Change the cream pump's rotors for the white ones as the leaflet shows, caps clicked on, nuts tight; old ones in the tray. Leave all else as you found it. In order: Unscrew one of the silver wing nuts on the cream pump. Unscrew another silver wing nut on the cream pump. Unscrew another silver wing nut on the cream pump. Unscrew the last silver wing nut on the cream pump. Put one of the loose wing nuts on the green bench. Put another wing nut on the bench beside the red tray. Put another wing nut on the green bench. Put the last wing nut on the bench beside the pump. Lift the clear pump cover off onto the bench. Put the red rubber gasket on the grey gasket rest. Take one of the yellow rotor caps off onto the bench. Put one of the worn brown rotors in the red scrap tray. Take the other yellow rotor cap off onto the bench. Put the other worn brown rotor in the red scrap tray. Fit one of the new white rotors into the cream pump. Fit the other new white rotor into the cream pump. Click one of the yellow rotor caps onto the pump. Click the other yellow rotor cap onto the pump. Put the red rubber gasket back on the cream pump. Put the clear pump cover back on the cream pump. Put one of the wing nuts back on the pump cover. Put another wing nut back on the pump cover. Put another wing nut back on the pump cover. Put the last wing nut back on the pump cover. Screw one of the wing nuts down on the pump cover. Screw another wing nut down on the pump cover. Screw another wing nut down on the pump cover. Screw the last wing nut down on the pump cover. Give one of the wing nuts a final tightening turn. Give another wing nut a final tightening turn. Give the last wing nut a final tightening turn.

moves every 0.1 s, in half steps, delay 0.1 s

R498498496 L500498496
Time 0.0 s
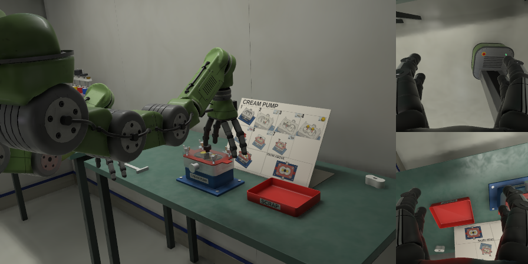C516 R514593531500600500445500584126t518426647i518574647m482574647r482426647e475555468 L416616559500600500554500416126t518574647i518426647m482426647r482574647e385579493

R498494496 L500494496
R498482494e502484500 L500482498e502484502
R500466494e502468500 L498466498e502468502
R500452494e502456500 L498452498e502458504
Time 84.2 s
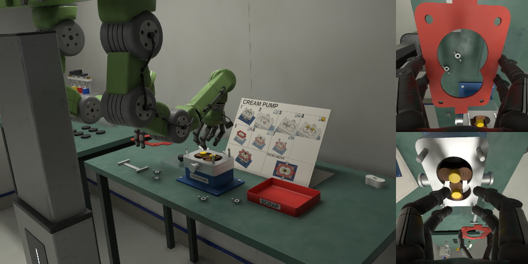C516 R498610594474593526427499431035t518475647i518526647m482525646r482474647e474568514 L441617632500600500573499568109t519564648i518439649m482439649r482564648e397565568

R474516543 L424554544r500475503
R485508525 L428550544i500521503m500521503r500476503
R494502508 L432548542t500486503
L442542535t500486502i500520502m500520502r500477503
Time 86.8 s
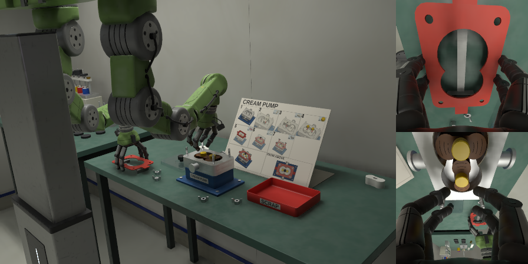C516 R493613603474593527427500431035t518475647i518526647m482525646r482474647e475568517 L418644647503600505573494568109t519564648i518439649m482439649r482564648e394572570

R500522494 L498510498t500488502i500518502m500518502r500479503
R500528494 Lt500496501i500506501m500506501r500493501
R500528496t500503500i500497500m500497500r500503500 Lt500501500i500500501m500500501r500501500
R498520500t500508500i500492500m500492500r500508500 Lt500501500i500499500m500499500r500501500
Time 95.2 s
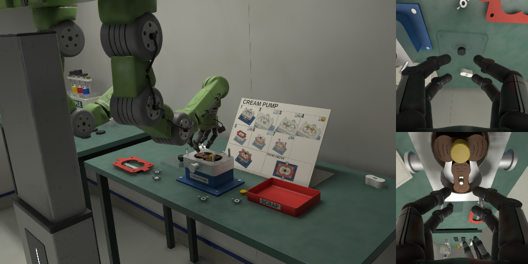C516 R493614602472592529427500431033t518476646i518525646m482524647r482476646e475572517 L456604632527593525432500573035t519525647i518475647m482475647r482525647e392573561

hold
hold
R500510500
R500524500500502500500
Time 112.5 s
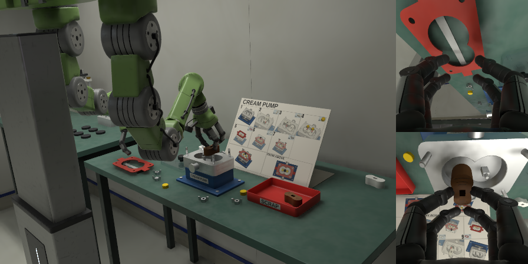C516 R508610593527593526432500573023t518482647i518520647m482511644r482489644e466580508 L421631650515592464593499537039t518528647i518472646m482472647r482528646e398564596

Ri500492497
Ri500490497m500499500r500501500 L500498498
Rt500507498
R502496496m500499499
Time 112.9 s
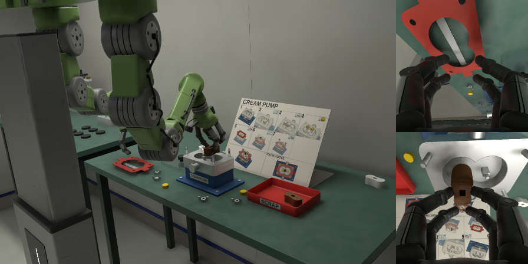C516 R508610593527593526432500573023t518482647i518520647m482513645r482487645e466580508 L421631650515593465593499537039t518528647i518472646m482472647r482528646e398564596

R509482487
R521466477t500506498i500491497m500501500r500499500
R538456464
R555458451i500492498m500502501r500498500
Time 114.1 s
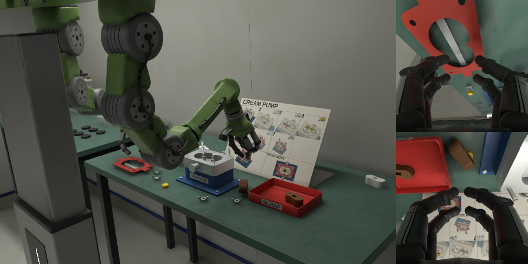C516 R538614568526593526431499573008t518488645i518512645m482512645r482488645e470582499 L421631650515593465593499537039t518528647i518472646m482472647r482528646e398564596

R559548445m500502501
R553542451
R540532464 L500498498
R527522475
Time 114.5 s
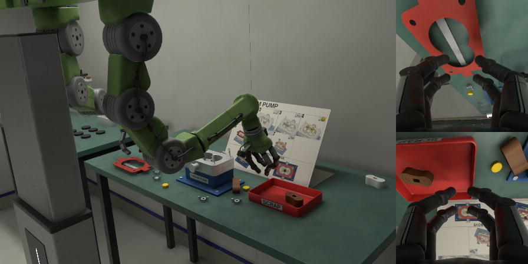C516 R551624556526593526431499573017t518483646i518516646m482517647r482483647e471583497 L422631650515593465593499537039t518528647i518472646m482472647r482528646e398564596

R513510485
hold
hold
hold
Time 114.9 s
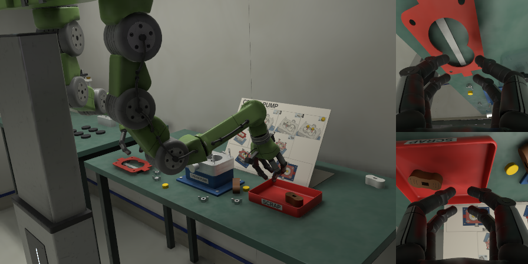C516 R554628553527593526431500573017t518483646i518516646m482517647r482483647e472584496 L422631650514593465593499537039t518528647i518472646m482472647r482528646e398564596

R490500505500492500500t500496501i500505501m500504500r500496500
R478502509500484498500t500491501i500510501m500509500r500491500
R467502514502476498500
R459504518502470500500i500506500
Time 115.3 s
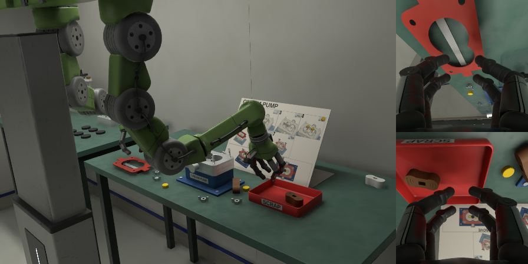C516 R552628554526593527427500569025t518479647i518520647m482520647r482480647e471584496 L422631650514593465593499537039t518528647i518472646m482472647r482528646e398564596

R455506522502466500500
R453506523504464498500
R453508521504464498500
R453508521502464500500
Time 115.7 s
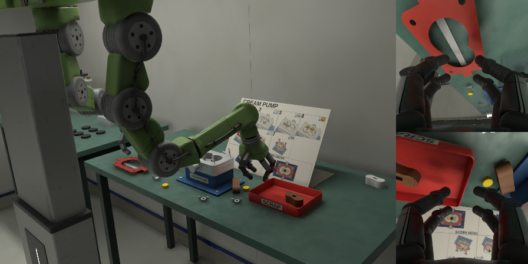C516 R541629560519592535411500546036t518474647i518526647m482526647r482474647e466585493 L422631650514593465593499537039t518528647i518472646m482472647r482528646e398564596

R451508521502464500500
R451508521504462500500
R455506520504464500500
R459504518502468500500e498510500 Le500498502
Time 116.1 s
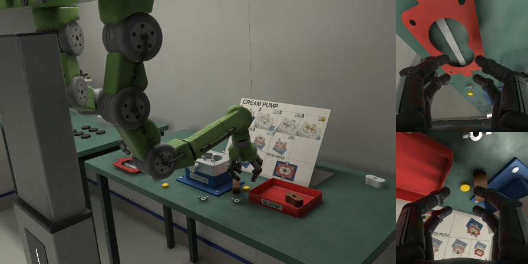C516 R532631564510591540403500524036t518474647i518526647m482526647r482474647e464585492 L422631650514593465593499537039t518528647i518472646m482472647r482528646e398564596

R467504512502476500500
R478502507502484502500
R488500503502492502500
hold
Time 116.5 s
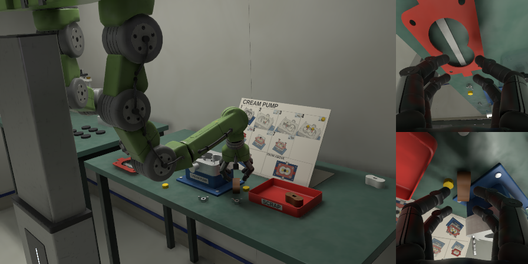C516 R525632568503591542400500506036t518474647i518526647m482526647r482474647e464586492 L422631650515593465593499537039t518528647i518472646m482472647r482528646e398563596

hold
R500498498500500500500
R500502498
R502516500496502504500
R502532502492502506500
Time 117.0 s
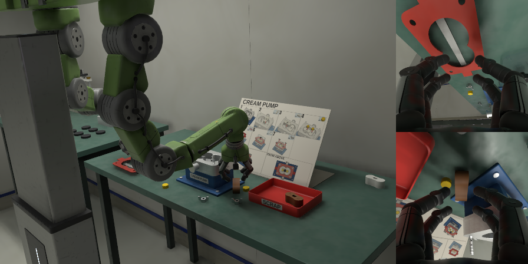C516 R524632568502591542400500504036t518474647i518526647m482526647r482474647e464586492 L422631650515593465593499537039t518528647i518472646m482472647r482528646e398563596

R502538502490502507500
R502534500492500504500
R500526498
R500518498500500502500t500504500i500497500m500497500r500503500
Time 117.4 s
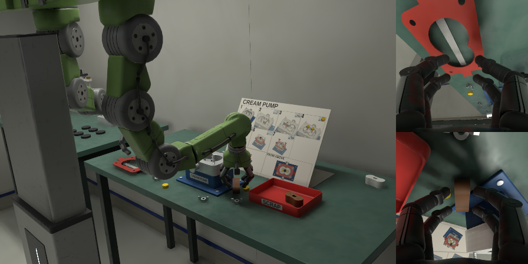C516 R525640569498593537400496506036t518474647i518526647m482526647r482474647e467586495 L422631650514593465593499537039t518528647i518472646m482472647r482528646e398563596

R500514498t500506500i500494500m500495500r500505500
R500510496t500506500m500495500r500505500
Rt500506500i500494500m500495500r500505500
R500500498i500494500m500495500r500505500
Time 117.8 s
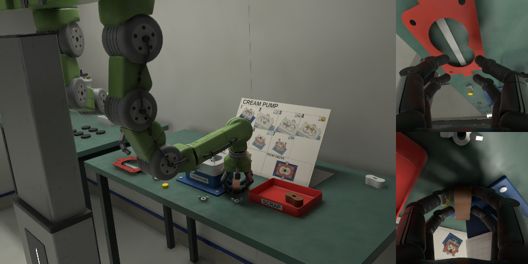C516 R525643569497593537400495506026t518480647i518522647m482522647r482478647e467587495 L421631650515593465593499537039t518528647i518472646m482472647r482528646e398563596

Rt500501500i500499500m500495500r500505500
Rt500508497i500488496m500490497r500510497
Rt500515493i500479491m500481492r500519492
Rt500516493i500479491m500480491r500519491
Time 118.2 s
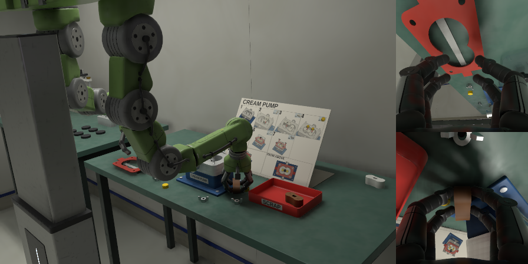C516 R525643569497593537400495506023t518482647i518520647m482520647r482481647e467587495 L422631650515593465593499537039t518528647i518472646m482472647r482528646e398563596

Rt500513495i500482493m500483493r500516493
Rm500484494
R500494498
R500488498
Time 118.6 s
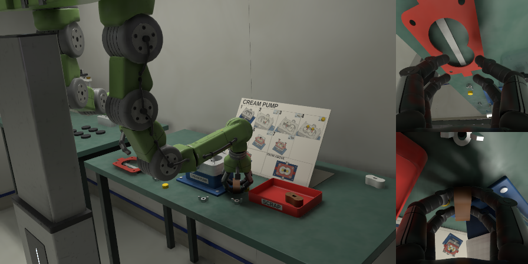C516 R525644569497593536400495506021t518483647i518519646m482519646r482482646e467587495 L422631650514593465593499537039t518528647i518472646m482472647r482528646e398563596

R500478498
R498468498
R500456498
R500452498
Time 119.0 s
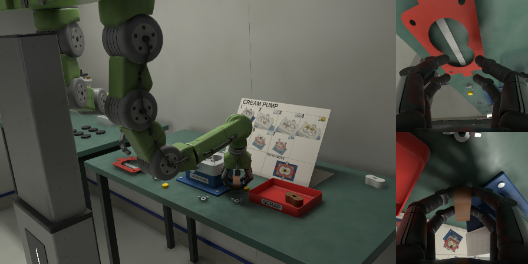C516 R525639569497593537400495506021t518483647i518519646m482519646r482482646e467587495 L422631650514593465593499537039t518528647i518472646m482472647r482528646e398563596

R500458498
R500468498
R500482498500500500500
hold
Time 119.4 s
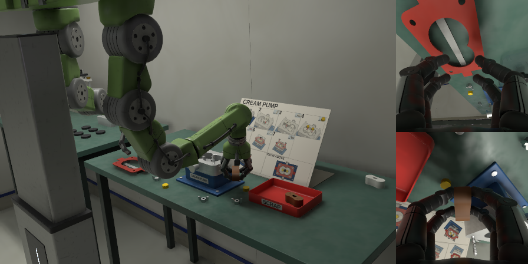C516 R525631569497593537400495506021t518483647i518519646m482519646r482482646e468586496 L422631650515593465593499537039t518528647i518472646m482472647r482528646e398563596

hold
hold
R517496487498502500500
R537494476494504500500
R560492469492506500500
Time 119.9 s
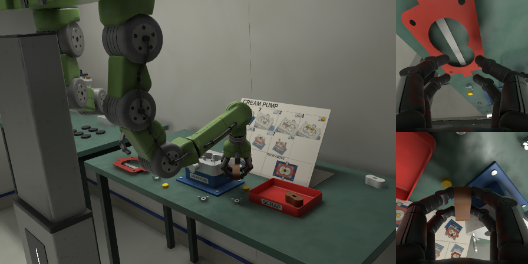C516 R527630567498593535400495507021t518483647i518519646m482519646r482482646e470585497 L421631650515593465593499537039t518528647i518472646m482472647r482528646e398563596

R576492462490508499500
R586498453488510499500
R583510451486510499500
R572524460488508499500
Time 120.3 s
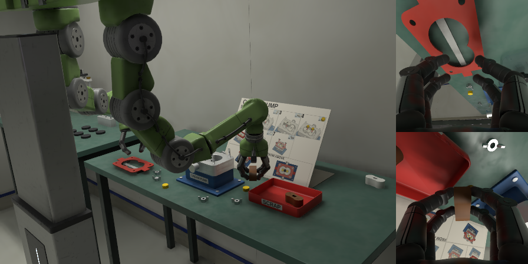C516 R544630558500596528401496513021t518483647i518519646m482519646r482482646e480583501 L422631650515593465593499537039t518528647i518472646m482472647r482528646e398563596

R552534469492506498500
R527538482
R508540494498502498500
R498538498
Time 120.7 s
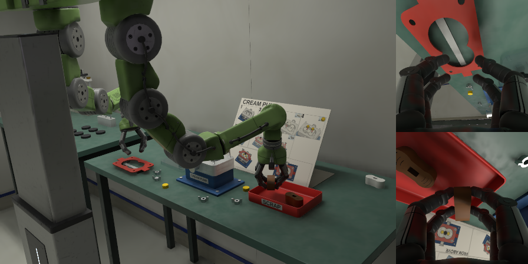C516 R553638553500597523401496517021t518483647i518519646m482519646r482482646e485582502 L422631650514593465593499537039t518528647i518472646m482472647r482528646e398563596

R496530500t500509497i500486495m500488496r500512496
R498518498t500503499i500495499m500496499r500504499
Rt500499500i500501500m500501500r500499500
R500500498500500500500t500499500i500501500m500501500r500499500
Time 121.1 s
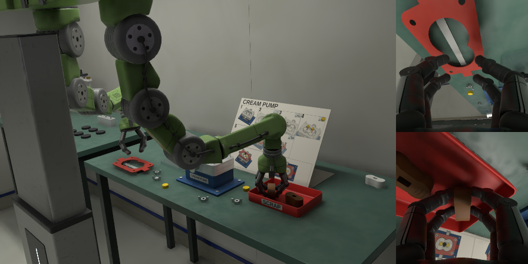C516 R553643553501597523402497517022t518482647i518520647m482519647r482481646e484583502 L422631650515593465593499537039t518528647i518472646m482472647r482528646e398563596

Rt500498500i500502500m500502500r500498500
R498500498t500498500i500502500m500502500r500498500
Rt500494500i500505500m500505500r500495500
Rt500494500
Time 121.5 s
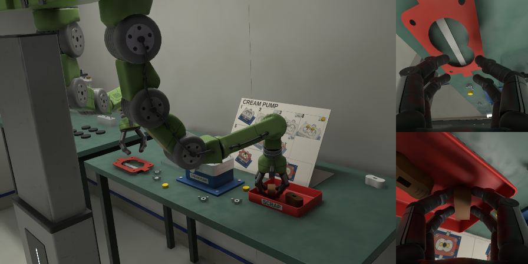C516 R553643553501597523402497517026t518480647i518522647m482521647r482479647e484583502 L422631650514593465593499537039t518528647i518472646m482472647r482528646e398563596

Rr500496500
hold
R500498498
R500492498
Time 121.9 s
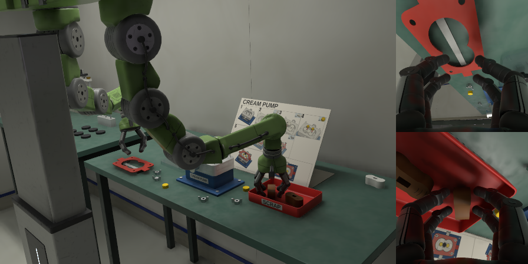C516 R553643553501597523402497517037t518474647i518526647m482526647r482474647e484583502 L422631650514593465593499537039t518528647i518472646m482472647r482528646e398563596

R500482498
R500472498
R500466498t500498500i500502500m500502500r500498500
R502466496502496500500
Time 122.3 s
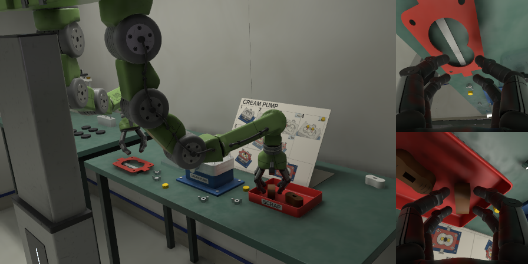C516 R553639553501597523402497517037t518474647i518526647m482526647r482474647e484583502 L422631650514593465593499537039t518528647i518472646m482472647r482528646e398563596

R506472494502490500500
R513478489504482500500
R519484485506474500500
R523486483508468498500
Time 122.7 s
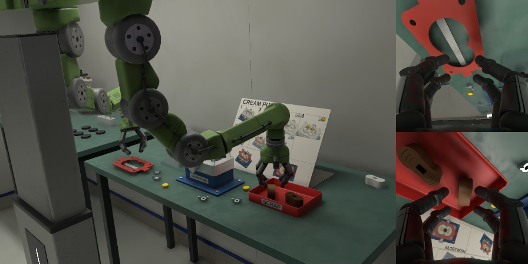C516 R555633552499597525400497507040t518472647i518528647m482528647r482472647e486581502 L421631650515593465593499537039t518528647i518472646m482472647r482528646e398563596

R525490483508468498500
R527492480508468500500
R525496479508466500500
R525496481508466500500
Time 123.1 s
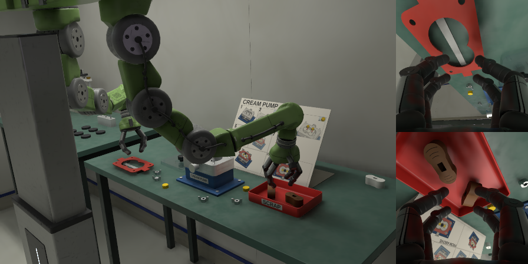C516 R561632548493595530401498483040t518472647i518528647m482528647r482472647e492579501 L422631650515593465593499537039t518528647i518472646m482472647r482528646e398563596

R527498480506468500500
R525500483506470502500
R521500483506472502500
R517500485506478500500
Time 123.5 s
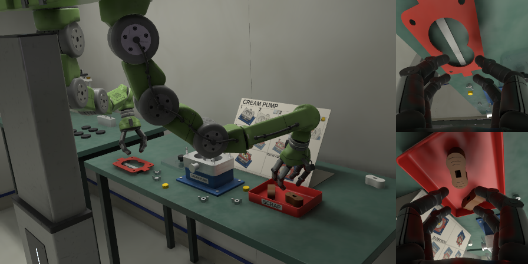C516 R566632545485593532408499460040t518472647i518528647m482528647r482472647e500575501 L422631650515593465593499537039t518528647i518472646m482472647r482528646e398563596

R511498489504486500500
R506498494
R500498496500498500500
hold
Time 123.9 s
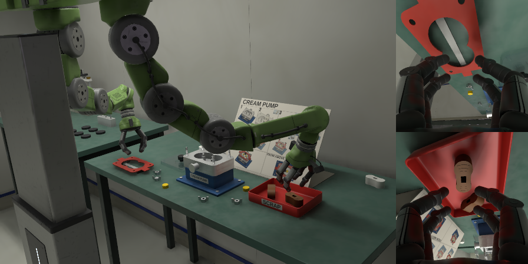C516 R568632543482593533412500452040t518472647i518528647m482528647r482472647e505572501 L422631650514593465593499537039t518528647i518472646m482472647r482528646e398563596

R498498500
hold
hold
B501500500
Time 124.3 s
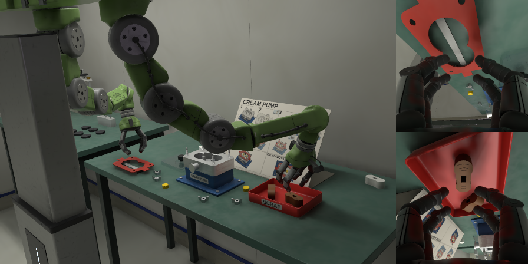C516 R568632543482593533413500452040t518472647i518528647m482528647r482472647e505572501 L422631650514593465593499537039t518528647i518472646m482472647r482528646e398563596

B507497500
B515493500
B524489500
B531485500
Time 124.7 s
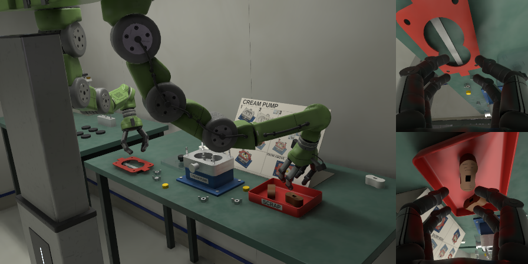C516 R571631545482593533412500452040t518472647i518528647m482528647r482472647e508572502 L425631651515593465593499537039t518528647i518472646m482472647r482528646e401563597

B538482500
B544479500
B548478500
B551476500
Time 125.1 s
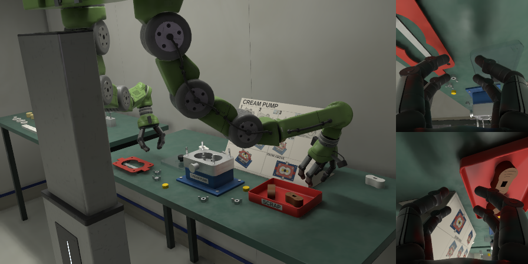C516 R593632552482593533412500452040t518472647i518528647m482528647r482472647e530572510 L447631658514593465593499537039t518528647i518472646m482472647r482528646e423563605

B553475500
B553475500
B552476500
B551476499
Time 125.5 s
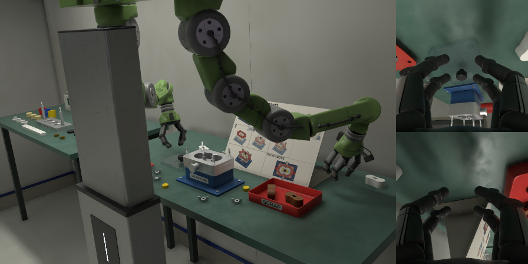C516 R617632560482593533412500452040t518472647i518528647m482528647r482472647e554572517 L471631666514593465593499537039t518528647i518472646m482472647r482528646e447563612

B548477499
B543480500
B538483500
B532485500
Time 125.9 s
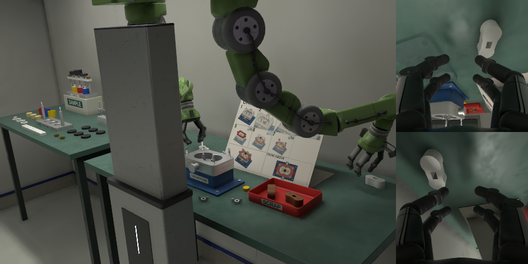C516 R637632566481593533412499452040t518472647i518528647m482528647r482472647e573572524 L491631673514593465593500536039t518528647i518472646m482472647r482528646e467563619

B524488500
B516492500
B508497500
hold
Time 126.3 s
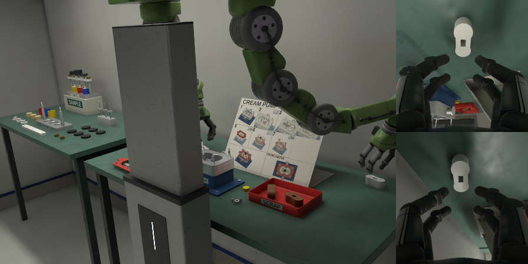C516 R645632568481593533412499452040t518472647i518528647m482528647r482472647e581572526 L499631675514593465593500536039t518528647i518472646m482472647r482528646e474563621

hold
hold
hold
hold
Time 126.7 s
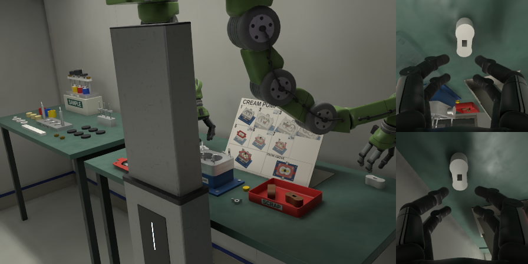C516 R644631568482593533412500452040t518472647i518528647m482528647r482472647e581572526 L498631675515593465593499537039t518528647i518472646m482472647r482528646e474563621

hold
R500500498
hold
hold
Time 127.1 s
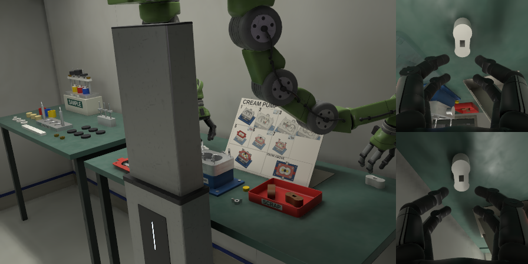C516 R645632569481593533412500452040t518472647i518528647m482528647r482472647e582572526 L499631675514593465593499536039t518528647i518472646m482472647r482528646e475563622

L498516502500498500500
L500534506500496500500
L500538506
L500534502
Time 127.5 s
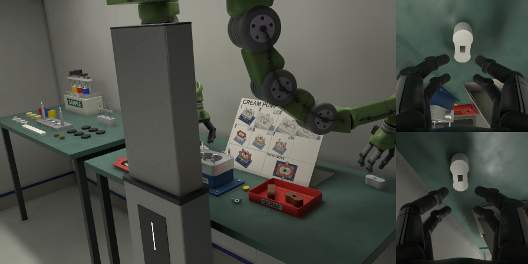C516 R644632569482593533412500452040t518472647i518528647m482528647r482472647e582572526 L499636676515592465592500538039t518528647i518472646m482472647r482528646e475566623

L500526498
L498518496t500497500i500502500m500503500r500498500
L498514496t500492500i500507500m500508500r500492500
L498512496t500497500i500502500m500502500r500498500
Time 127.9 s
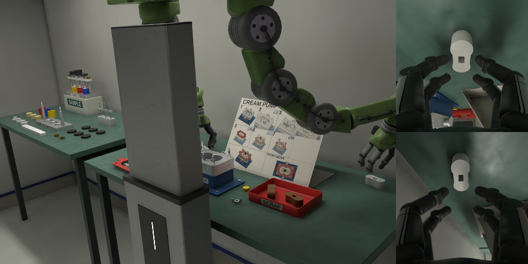C516 R644632569482593533412500452040t518472647i518528647m482528647r482472647e581572526 L499641676515592465592500538034t518525647i518474646m482475647r482526646e475567623

Lt500493498i500510498m500510497r500489497
Lt500498500i500501500m500502500r500498500
L498500500t500496501i500503501m500504501r500496501
Lt500502501i500497501m500502501r500498501
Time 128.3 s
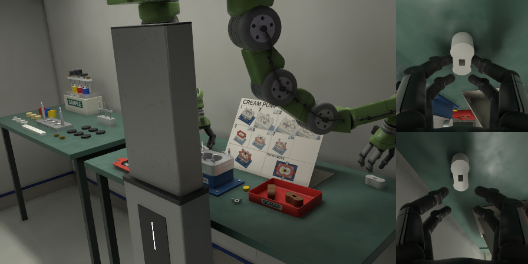C516 R644632569482593533412500452040t518472647i518528647m482528647r482472647e582572526 L499642676515593465592499538025t518520646i518479646m482480646r482520646e475568623

Lt500497499i500505499m500505499r500495499
Lt500488495i500518493m500516493r500484493
Lt500478491i500530487m500527487r500473487
L500498498t500481492i500526489m500522490r500479490
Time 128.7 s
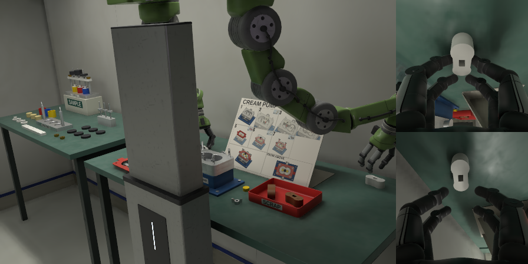C516 R644632569482593533412500452040t518472647i518528647m482528647r482472647e582572526 L498642676515593465592499538021t518518646i518481645m482490643r482509643e475568624

L500494498t500485494i500521492m500511495r500489495
L498488498t500490497i500515496m500501500r500499500
L498478498t499491497i500513496m500499500r500501500
L498466498t499492497i500512496m500498501r500502501
